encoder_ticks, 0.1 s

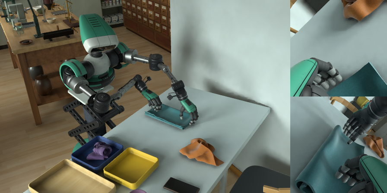R joints 86 8 -89 107 23 -99 93, 485 108 27, 19 -1 -98, 98 -1 19, 55, tips 15 12 124, 21 82 126, 4 82 126, -13 82 122, -27 84 109. L joints 103 16 -95 50 75 -61 38, 735 97 26, -16 1 -99, -99 2 16, 55, tips 15 -12 124, 21 -81 125, 4 -82 125, -13 -82 122, -28 -84 110. Torso joints 140. Base. Camera 1622 -1279 1075, -58 66 -47, 77 64 -6
3024,2139,1034,3262,2308,919,3106,55,15,12,124,21,82,126,4,82,126,-13,82,122,-27,84,109,3218,2224,965,2611,2899,1355,2481,55,15,-12,124,21,-81,125,4,-82,125,-13,-82,122,-28,-84,110,140,0,0,2048

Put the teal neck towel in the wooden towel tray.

3022,2140,1031,3259,2304,924,3106,55,15,12,124,21,82,126,4,82,126,-13,82,122,-27,84,109,3216,2227,964,2617,2895,1357,2486,55,15,-12,124,21,-82,125,4,-82,125,-13,-82,122,-28,-84,110,140,0,0,2048
